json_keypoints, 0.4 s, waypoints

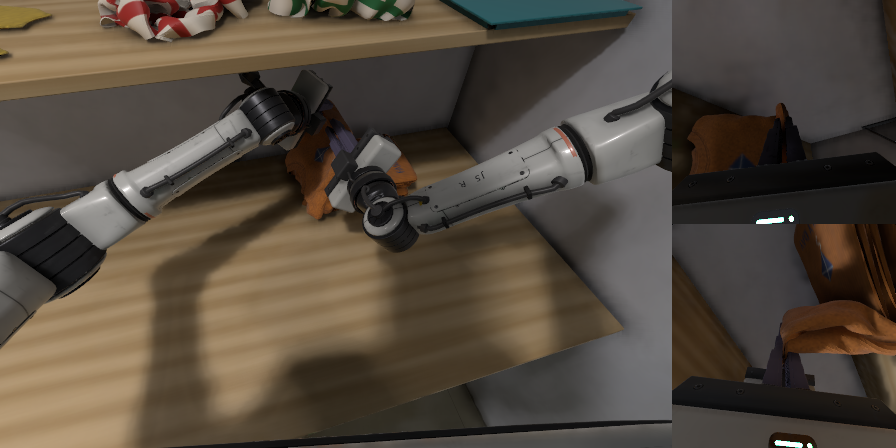R 627 -27 975, 97 24 -7, -20 56 -80, 6. L 736 -9 959, 84 -32 -43, 20 -56 80, 7. Base. Head -3 52. Camera 145 -4 1293, 62 -3 -78, -5 -100 0
{"right": {"points": [511.3, -56.2, 983.4, 630.0, -34.3, 985.8, 624.8, -19.5, 964.8]}, "left": {"points": [634.7, 29.2, 1010.6, 738.6, -17.0, 969.9, 733.3, -1.7, 948.0]}, "base": [0.0, 0.0, 0.000], "head": [-0.052, 0.901]}

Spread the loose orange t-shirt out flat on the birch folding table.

{"right": {"points": [516.5, -75.6, 971.6, 635.2, -53.7, 973.0, 629.6, -37.2, 954.1]}, "left": {"points": [640.4, 6.3, 1005.1, 743.1, -34.5, 956.4, 737.4, -17.7, 937.4]}, "base": [-0.2, 0.0, 0.000]}
